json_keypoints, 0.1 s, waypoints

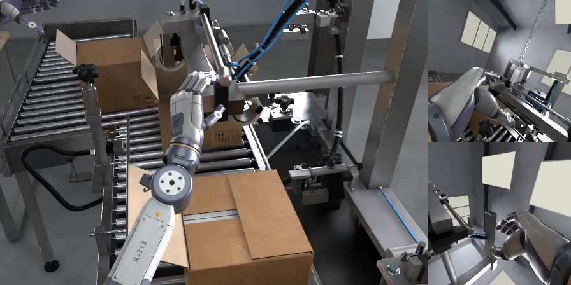R 640 6 496, 90 43 -3, -23 54 81, 40, tips 15 19 124, 21 74 125, 4 75 125, -12 75 122, -27 77 109. L 401 444 570, 87 -39 -31, -49 -75 -43, 96, tips 15 12 123, 21 -106 124, 4 -106 125, -13 -107 122, -28 -104 102. Base. Camera 323 -674 904, 35 75 -57, 90 -43 -1
{"right": {"points": [531.9, -45.3, 500.1, 647.2, -10.6, 471.8, 633.6, 22.1, 520.4], "thumb": [14.7, 19.4, 124.4], "index": [21.0, 74.3, 125.3], "middle": [4.0, 74.7, 125.4], "ring": [-12.5, 75.1, 121.8], "little": [-27.1, 76.7, 109.3]}, "left": {"points": [297.0, 491.2, 606.4, 372.4, 400.3, 544.5, 429.7, 487.6, 594.9], "thumb": [15.0, 12.0, 123.1], "index": [21.1, -105.7, 124.2], "middle": [4.0, -106.2, 125.3], "ring": [-12.6, -106.9, 121.5], "little": [-28.1, -104.4, 102.2]}, "base": [0.0, 0.0, 0.000]}

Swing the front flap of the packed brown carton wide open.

{"right": {"points": [587.5, -44.7, 461.3, 679.1, -22.3, 381.3, 698.6, 1.6, 432.8], "thumb": [14.7, 19.1, 124.6], "index": [21.0, 74.7, 125.2], "middle": [4.0, 74.4, 125.9], "ring": [-12.5, 75.0, 121.8], "little": [-27.1, 76.6, 109.3]}, "left": {"points": [297.1, 491.2, 606.9, 372.5, 400.4, 545.0, 429.9, 487.7, 595.4]}, "base": [-0.2, -0.8, -0.001]}
